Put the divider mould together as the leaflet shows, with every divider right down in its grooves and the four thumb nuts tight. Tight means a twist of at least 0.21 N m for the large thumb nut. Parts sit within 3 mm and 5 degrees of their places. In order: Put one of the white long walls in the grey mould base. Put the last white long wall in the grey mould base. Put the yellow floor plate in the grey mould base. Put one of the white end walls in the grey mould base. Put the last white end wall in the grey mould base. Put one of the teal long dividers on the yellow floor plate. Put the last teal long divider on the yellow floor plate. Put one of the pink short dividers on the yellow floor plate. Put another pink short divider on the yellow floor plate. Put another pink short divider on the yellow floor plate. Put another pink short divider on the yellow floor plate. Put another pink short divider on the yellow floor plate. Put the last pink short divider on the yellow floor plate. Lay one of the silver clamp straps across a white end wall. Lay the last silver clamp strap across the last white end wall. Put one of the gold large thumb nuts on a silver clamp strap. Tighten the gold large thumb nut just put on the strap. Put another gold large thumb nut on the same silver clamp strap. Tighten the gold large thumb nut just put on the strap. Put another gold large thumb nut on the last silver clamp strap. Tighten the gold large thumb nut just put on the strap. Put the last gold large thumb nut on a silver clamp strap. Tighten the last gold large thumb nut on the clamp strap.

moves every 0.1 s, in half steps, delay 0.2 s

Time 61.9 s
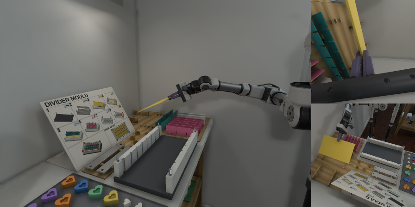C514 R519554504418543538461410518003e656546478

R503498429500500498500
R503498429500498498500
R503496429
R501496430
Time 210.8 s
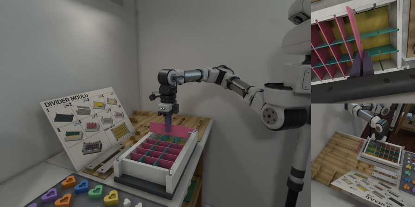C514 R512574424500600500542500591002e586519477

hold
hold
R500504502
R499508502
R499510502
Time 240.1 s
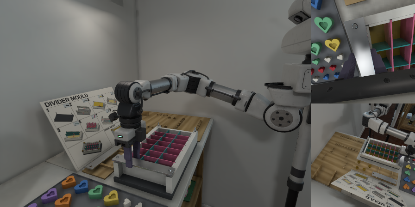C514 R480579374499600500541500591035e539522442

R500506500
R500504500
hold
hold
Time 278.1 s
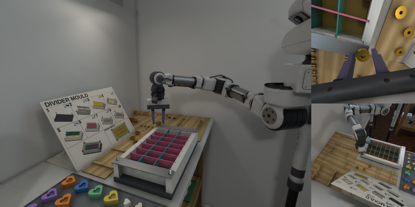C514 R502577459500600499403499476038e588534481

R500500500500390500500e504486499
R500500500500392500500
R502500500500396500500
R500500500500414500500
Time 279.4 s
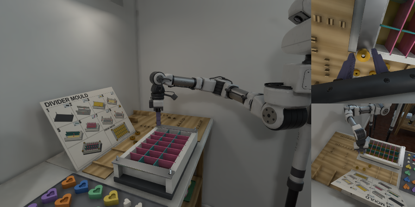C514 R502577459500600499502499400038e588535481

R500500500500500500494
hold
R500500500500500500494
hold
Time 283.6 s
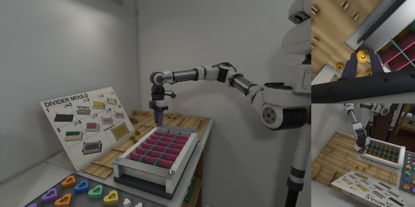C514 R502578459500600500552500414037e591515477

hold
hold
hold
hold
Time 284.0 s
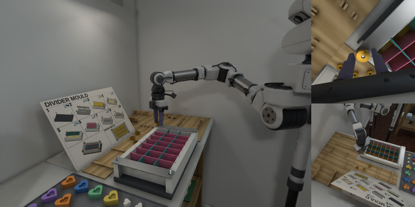C514 R502577459500600500552500415038e591515477

hold
R500500500500480500500
R500500500500456500500
R500500500500428500500
R500502500500406500500
R500502500500396500500
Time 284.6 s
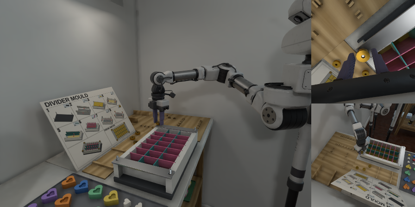C514 R502577459500600500574500433038e591517478

R500500498502392500500
R500500498502392500500e494530508
R500500498500392500500
R500500500500392500500
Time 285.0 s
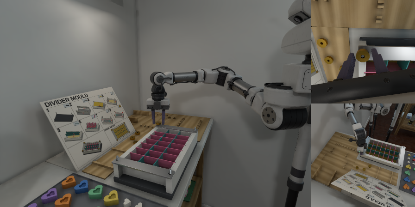C514 R502577459500600501600500502038e590522479

R500498502500392500500
R500500500500392500500
R500500500500392500500
R500500500500392500500
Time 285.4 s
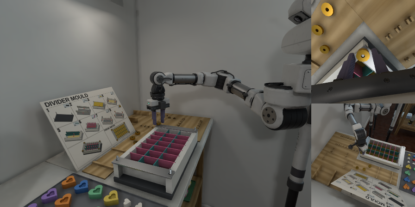C514 R502577459500600500571500571038e590527480

R500500500500392500500
R498502499500392500500
R498502499500392502500
R498500500500392502500
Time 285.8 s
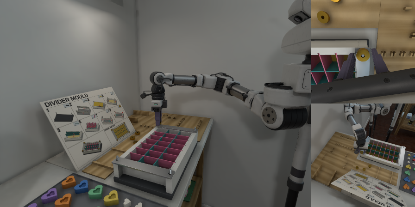C514 R502578459500600500501500600038e589530481

R500500500500392500500
R500500500502392500500
R500498500500392500500
R502498501500392500500e500500500
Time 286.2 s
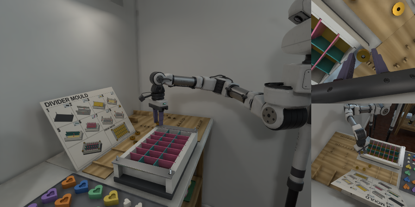C514 R501578459499600500425499566038e588533481

R502500501500392500500e504488499
R500502500500392500500
R500500500500392500500
R498500500500392500500
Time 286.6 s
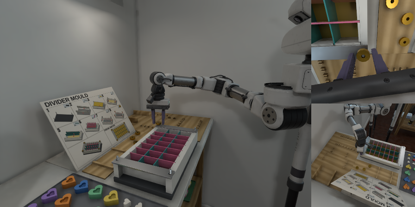C514 R502577459500600499400500504038e588533481

R500500502500392500500
R500502500500390500500e502494500
R500500500500392500500e506482499
R502498500500392500500
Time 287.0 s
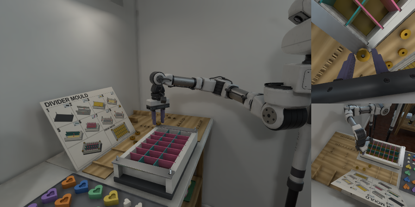C514 R502578459500600499426499433038e588534481

R500498500500398500500
R500502500500416500500
R500502498500438500500
R500502498500466500500
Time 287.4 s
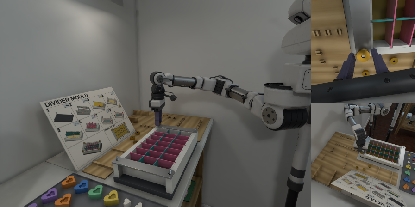C514 R502577459500600499486499401038e588534481

hold
R500500500500498500500
R500500500500500500494
hold
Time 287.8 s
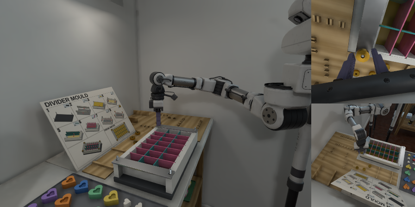C514 R502578459500600499502499400038e588535481

hold
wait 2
R500500500500500500494
hold
R500500500500500500494
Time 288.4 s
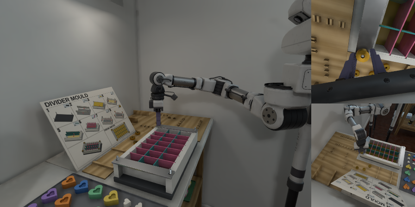C514 R502578459500600499502499400029e588535481

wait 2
R500500500500504500500
R501500498500520500500
R501500498500544500500
R500500498500572500500
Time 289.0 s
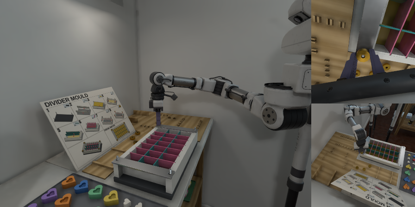C514 R502578459500600500496500400029e588535481

R500500498500592500500
R500500498500604500500
R502500500500608500500
R502500500500608500500
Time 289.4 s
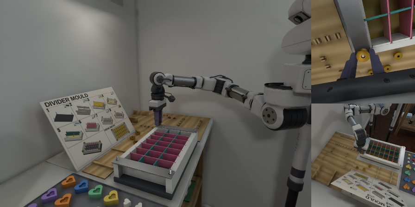C514 R502578459500600500433500426029e588532481

R502500500500608500500
R500500500500608500500
R500498502500608500500
R500500502500608500500
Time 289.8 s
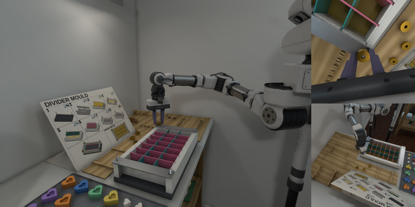C514 R502578459500600500401500484027e589529481

R500500500500610500500
R500498500500610500494
R502498500500608500500
R502498501500608500500
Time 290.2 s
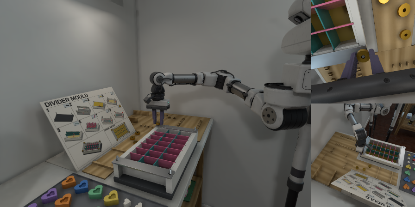C514 R501578459499600500424500565027e590524480

R502498501500608500500
R502498501500608500500
R502498501500608500500
R502498500500608500500e503480495
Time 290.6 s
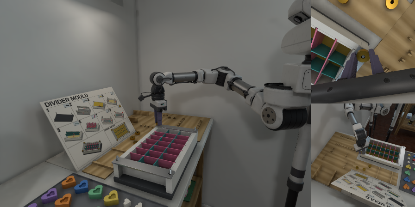C514 R501578459499600500481500598027e590519478

R502498500500608500500e500502502
R502498500500608500500
R502498500500610500500e501496498
R502498500498610500500e500506502
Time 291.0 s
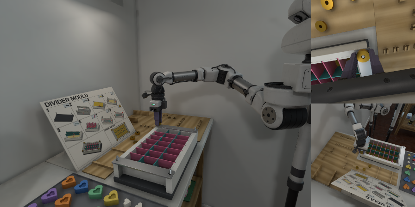C514 R501578460500600501555500584027e590518478

R501498498498608500500
R501498498500608500500e500496500
R501500498500608500500e499508502
R501500498498608500500
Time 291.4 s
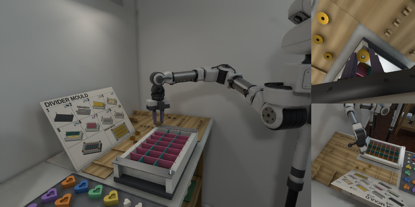C514 R502578460500600501598500521027e590517478

R500500498498608500500
R500500498500606500500
R500500498500602500500e500478492
R500500498500584500500
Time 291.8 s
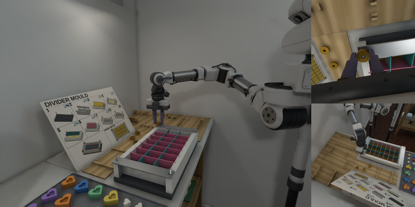C514 R502578460500600500585500447027e591515477

R500500498500562500514
R500500498498534500511
hold
R500500498500502500500
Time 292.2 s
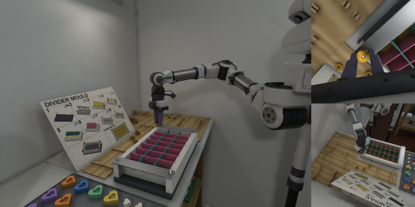C514 R502578459500600500552500415027e591512476

hold
hold
hold
hold
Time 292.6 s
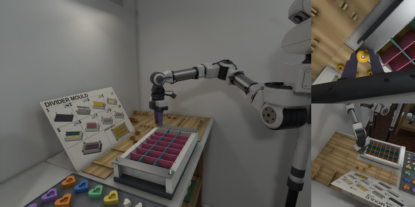C514 R502578459500600500551500414038e591511476

R500500500
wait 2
R500498500500478500500
R500498500500454500500
R500500500500428500500
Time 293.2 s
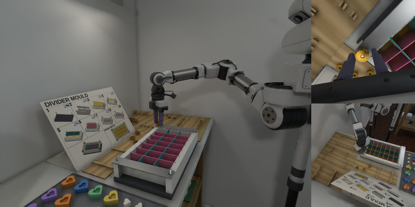C514 R502578459500600500556500417038e591512476

R500500500500408500500
R500500500500396500500
R498500500500392500500
R500500500500392500500
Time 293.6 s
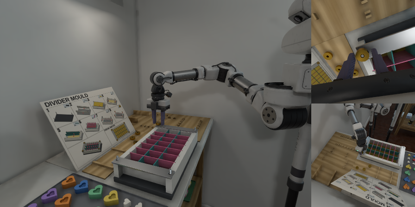C514 R502578459500600500596500473038e590516477

R498502500500392500500
R500502500500392500500e498532509
R500502500500392500500
R500500500500392502500
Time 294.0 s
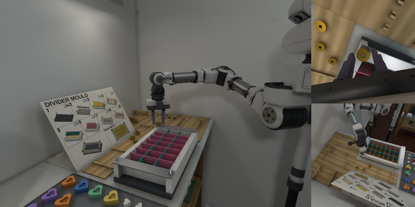C514 R502578459500600500592500539038e590522479

R500500500500392502500
R500500500500392500500
R500502500502392500500
R500500500502392500500
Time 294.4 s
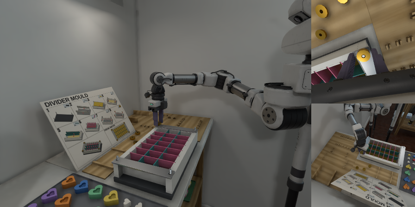C514 R502578459499600500539500592038e589527480

R500500500500392500500
R500500500500392500500
R500500500500392500500
R500498500500392500500
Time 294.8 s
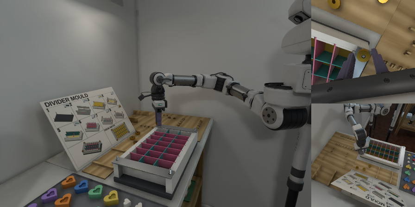C514 R501578459499600500464500593038e589530481

R500500500500392500500
R500502502500392500500
R499502502500392500500
R499500502500392500500
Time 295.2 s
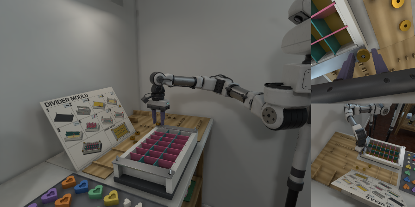C514 R502578459499600500409500541038e588533481

R500500500500392500500e500500500
R502500500500392500500e504488499
R502498500500392500500
R500498500500390500500
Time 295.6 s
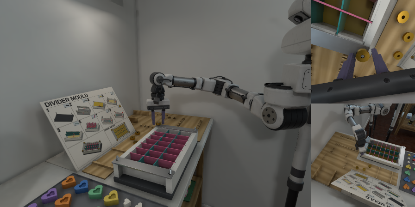C514 R502578459500600499406499466038e588533481

R500500500500392500500
R500502500500392500500
R500500500500398500500
R498500500500416500500
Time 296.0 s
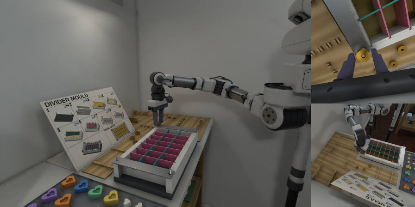C514 R502578459500600499465499406038e588536482

R500500500500438500500
R500500500500466500500
hold
hold
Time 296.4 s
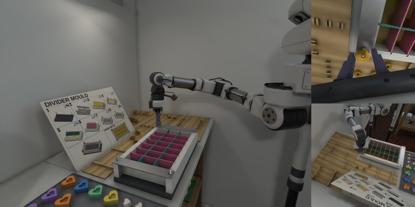C514 R502578459500600499502499400038e588537482

R500500500500500500494
hold
hold
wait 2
R500500500500500500494
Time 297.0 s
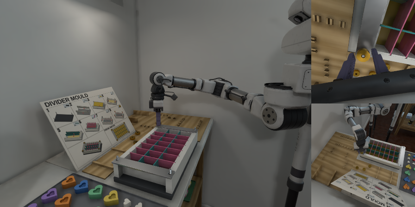C514 R502578459500600499502499400032e588537482

hold
R500500500502500500494
hold
hold
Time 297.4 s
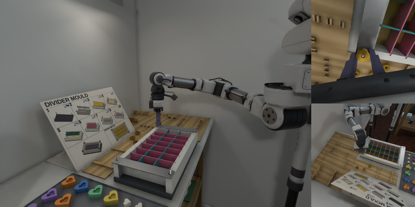C514 R502578459501600500502500400029e587537482

R500500500500504500500
R500500500500520500500
R500500500500544500500
R500500500500572500500
